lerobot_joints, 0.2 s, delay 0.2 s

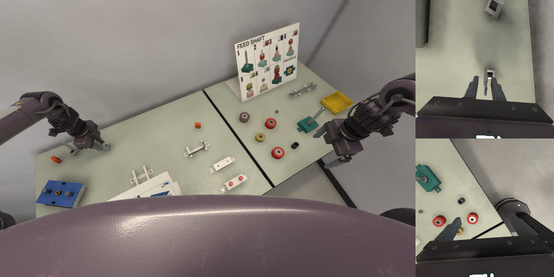R joints 122 89 -133 113 -80 -4 -156, 360 -421 193, 0 0 -100, -100 0 0, 110. L joints 57 67 -79 71 -67 -5 8, 454 488 65, 0 0 -100, 99 11 0, 28. Torso joints 850. Base. Camera 120 -1 723, 48 -1 -88, -1 -100 0
{"right_j1.pos": 122.3, "right_j2.pos": 88.8, "right_j3.pos": -133.3, "right_j4.pos": 113.3, "right_j5.pos": -79.6, "right_j6.pos": -3.7, "right_j7.pos": -155.8, "right_grip.pos": 100, "left_j1.pos": 57.3, "left_j2.pos": 66.9, "left_j3.pos": -79.2, "left_j4.pos": 70.8, "left_j5.pos": -67.1, "left_j6.pos": -5.2, "left_j7.pos": 7.9, "left_grip.pos": 25, "t1.pos": 849.9, "forward.pos": 0.0, "left.pos": 0.0, "turn_left.pos": 0.0}

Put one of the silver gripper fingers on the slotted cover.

{"right_j1.pos": 122.3, "right_j2.pos": 88.8, "right_j3.pos": -133.3, "right_j4.pos": 113.3, "right_j5.pos": -79.6, "right_j6.pos": -3.7, "right_j7.pos": -155.8, "right_grip.pos": 100, "left_j1.pos": 57.3, "left_j2.pos": 66.9, "left_j3.pos": -79.2, "left_j4.pos": 70.8, "left_j5.pos": -67.1, "left_j6.pos": -5.1, "left_j7.pos": 7.9, "left_grip.pos": 0, "t1.pos": 849.9, "forward.pos": 0.0, "left.pos": 0.0, "turn_left.pos": 0.0}
